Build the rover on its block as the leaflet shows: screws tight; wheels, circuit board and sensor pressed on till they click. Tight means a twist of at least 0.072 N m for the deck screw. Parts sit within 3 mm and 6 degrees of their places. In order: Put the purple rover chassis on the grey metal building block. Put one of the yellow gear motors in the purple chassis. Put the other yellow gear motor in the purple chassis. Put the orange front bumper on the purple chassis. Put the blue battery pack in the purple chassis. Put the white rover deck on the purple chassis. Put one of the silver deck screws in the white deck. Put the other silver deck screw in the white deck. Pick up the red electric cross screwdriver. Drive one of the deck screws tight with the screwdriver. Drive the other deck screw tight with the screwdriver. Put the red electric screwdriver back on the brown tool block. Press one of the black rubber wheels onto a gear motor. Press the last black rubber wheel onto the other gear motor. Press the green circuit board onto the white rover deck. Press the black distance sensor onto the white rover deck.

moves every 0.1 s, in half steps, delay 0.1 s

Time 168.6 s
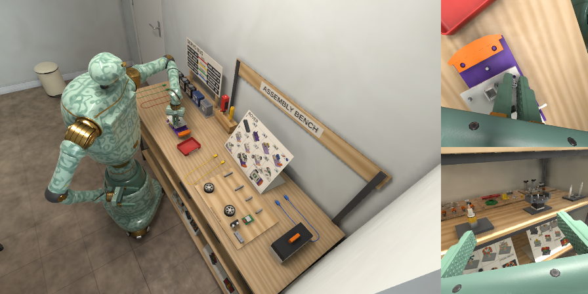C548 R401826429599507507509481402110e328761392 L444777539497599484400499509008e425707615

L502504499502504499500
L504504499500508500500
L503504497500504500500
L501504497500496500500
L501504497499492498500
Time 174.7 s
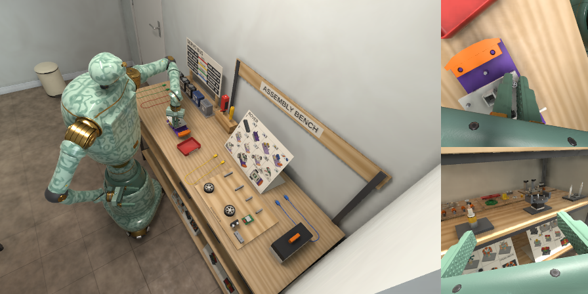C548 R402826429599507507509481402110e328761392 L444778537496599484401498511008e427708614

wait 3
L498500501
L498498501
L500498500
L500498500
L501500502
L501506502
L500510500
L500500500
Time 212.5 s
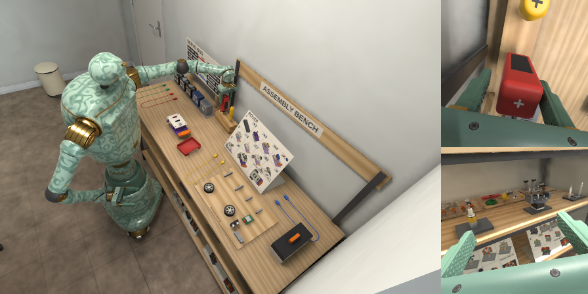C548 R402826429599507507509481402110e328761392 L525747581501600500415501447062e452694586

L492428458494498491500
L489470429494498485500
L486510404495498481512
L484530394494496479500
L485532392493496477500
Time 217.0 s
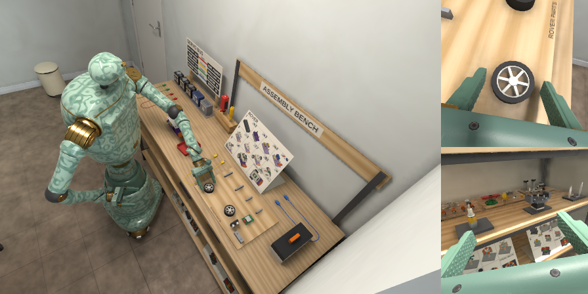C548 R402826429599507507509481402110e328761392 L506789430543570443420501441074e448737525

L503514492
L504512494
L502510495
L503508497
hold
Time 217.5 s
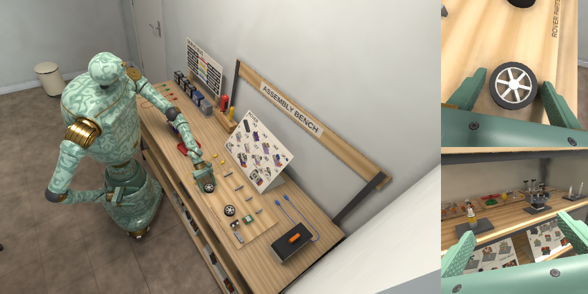C548 R402826429599507507509481402110e328761392 L507793429543570443420501441074e446738520

hold
L500500500500500500474
hold
hold
hold
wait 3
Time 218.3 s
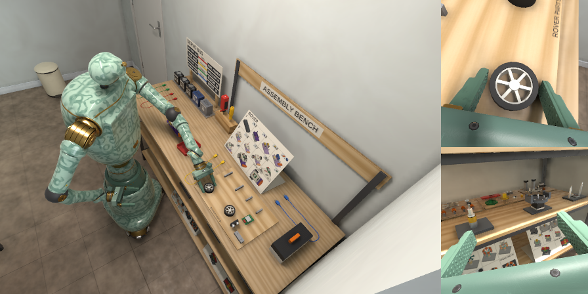C548 R402826429599507507509481402110e328761392 L507793429543570443419501441059e446738520

hold
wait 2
L500482500501500502500
L499464503498498505500
L495450515496494517500
L491448532491490527500
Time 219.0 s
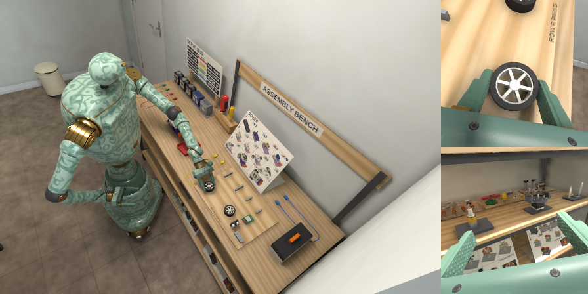C548 R402827429599507507509481402110e328761392 L507787430540571443421496439059e449735524

L488458546490488534500
L487472559492488535500
L484480564492486535500
L483484567492486535500
L484490569495486536500
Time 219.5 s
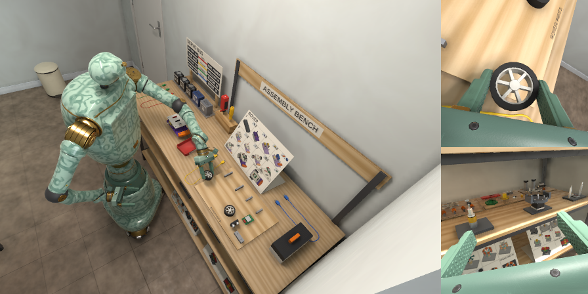C548 R402826429599507507509481402110e328761392 L503779445525577441435468431059e454734541

L484492569497486536500
L484494569497486536500
L482494569499484535500
L483496571501484536500
L483498571501484536500
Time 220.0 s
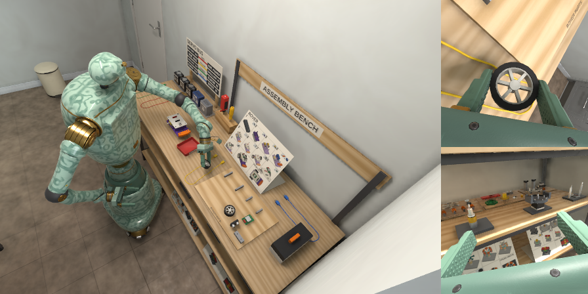C548 R402826429599507507509481402110e328761392 L499778463508581442459450424059e454734556

L484498569501486536500
L484498569503484535500e493502542
L483498571503484535500
L483500571505484535500
L483498571507484534500
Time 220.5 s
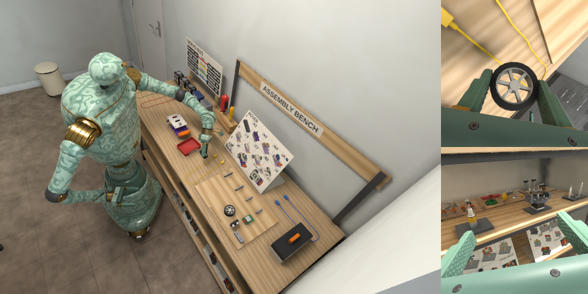C548 R402826429599507507509481402110e328761392 L495778482490582444488443419059e453733568

L483498571508484536500
L485500570508484536500
L485500570509484535500
L483502571511486534500
L485502570513486533500
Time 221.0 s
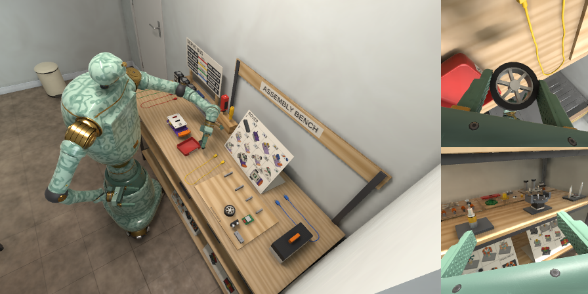C548 R402826429599507507509481402110e328761392 L491778501473581448517451414059e451730577

L485502570513484533500
L485504570514484531500
L483506571514486531500
L484508569517486532500
L484512569519486531500
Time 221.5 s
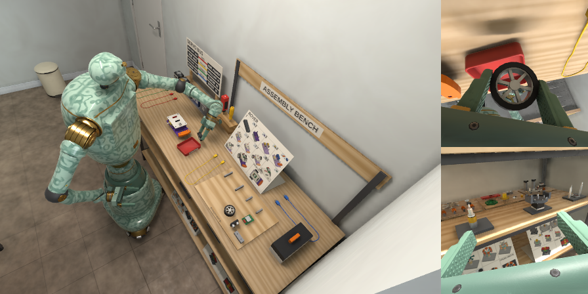C548 R402826429599507507509481402110e328761392 L487779519456577454541471413059e449727583

L485518566519486531500
L486526563518486529500
L488534556519488527500
L490536540514492520500
L494532524509496512500
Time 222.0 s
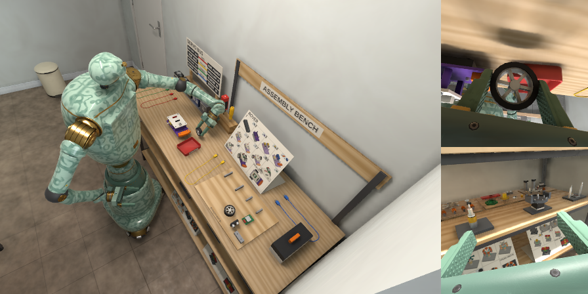C548 R402826429599507507509481402110e328761392 L484787535443571460555497416059e450727582

L497518510
L499506503
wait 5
L499498498
hold
hold
hold
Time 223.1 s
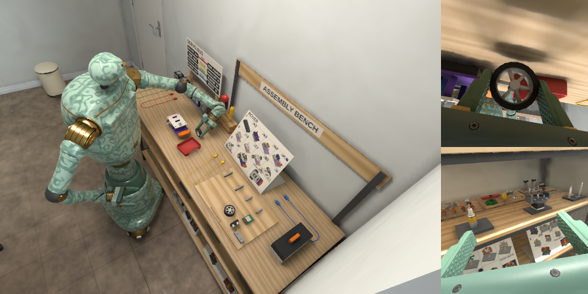C548 R402826429599507507509481402110e328761392 L483789536442571461555499417059e450728581

L498500501
L498504501
hold
L500506500499500498500
L501508502
L499508503
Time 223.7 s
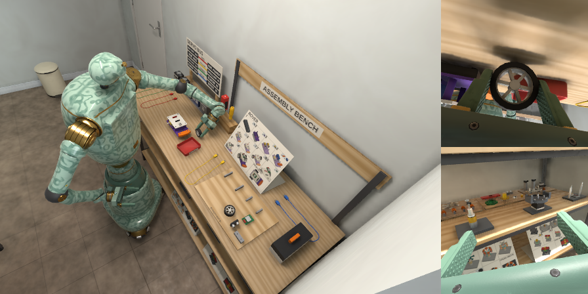C548 R402826429599507507509481402110e328761392 L483791536442571460555499417059e450729580

L498508501500498500500
L499508498
L500506500
L500500500
hold
hold
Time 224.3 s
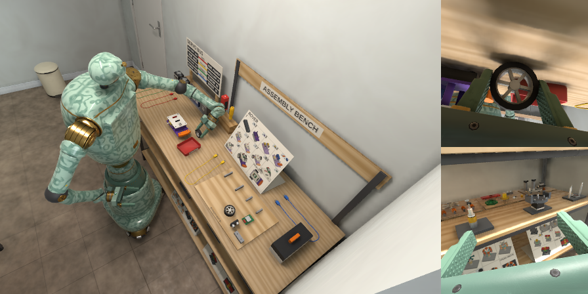C548 R402827429599507507509481402110e328761392 L483792536442571460556499417059e450729580

hold
hold
hold
L500500500500500500511
hold
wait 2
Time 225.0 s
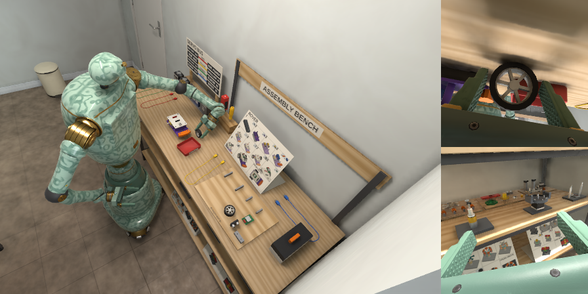C548 R402826429599507507509481402110e328761392 L483792536442571460556499417070e450729580

hold
L500498500507500491500
L500498500514500482500
L499496503518500474500
L501498502521500470500
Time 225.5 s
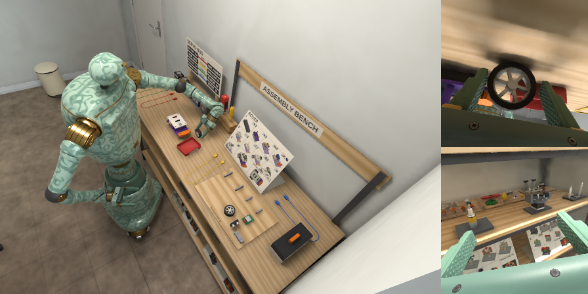C548 R402826429599507507509481402110e328761392 L483792536449579465556499417070e447728586

L501498502522500470500
L501498502522500468500
L501498502522500468500
L500500500522500470500
L500500500524500469500
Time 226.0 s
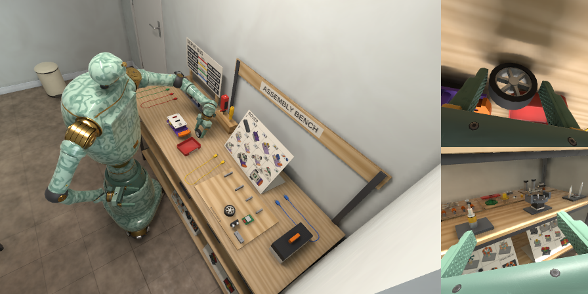C548 R402826429599507507509481402110e328761392 L484792536475595483556499417070e443726593

L501500502522500468500
L501500502519500471500
L500502500517500478500
L500500500510500487500
L500500500504500494500
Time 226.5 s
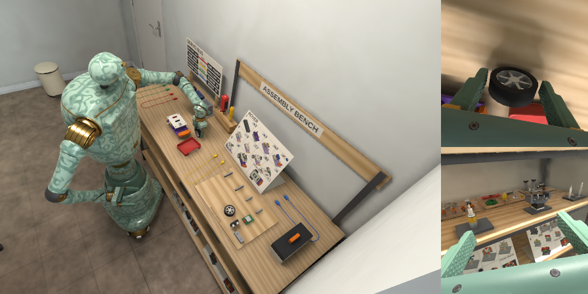C548 R402826429599507507509481402110e328761392 L484792536500600500556500417070e443725595

hold
L500500500500500500478
hold
hold
hold
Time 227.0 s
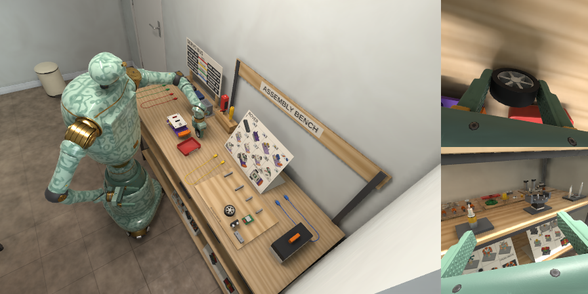C548 R402826429599507507509481402110e328761392 L484792536501600500556500417059e443725595

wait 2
L498482501
L496464501
L493444509
L486434518500500496500
L467446543500502494500
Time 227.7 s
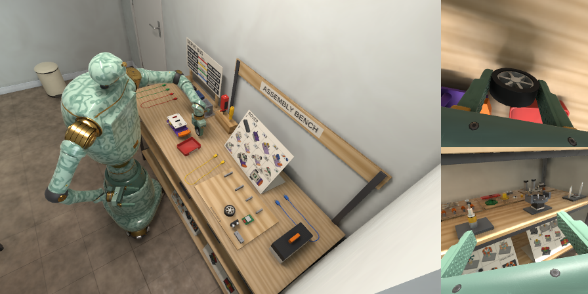C548 R402826429599507507509481402110e328761392 L483783538502600500556499417059e441719599

L448466565500502494500
L438480578
L436486579501500504500
L441494573501500508500
L448506564501500508500
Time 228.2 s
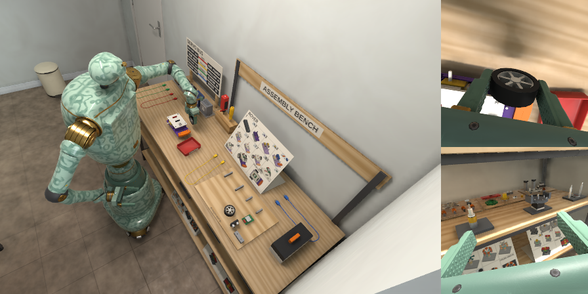C548 R402826429599507507509481402110e328761392 L469776555505600500555498417059e424712616

L466520544500500506500
L483526522
L494518507
hold
hold
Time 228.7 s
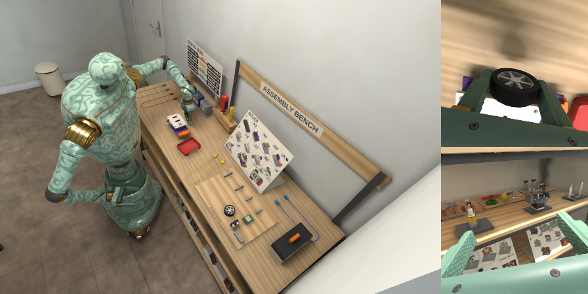C548 R402826429599507507509481402110e328761392 L463780563501600501555500416059e418711619

hold
L484504519
L470510538
L467522541
L476532531
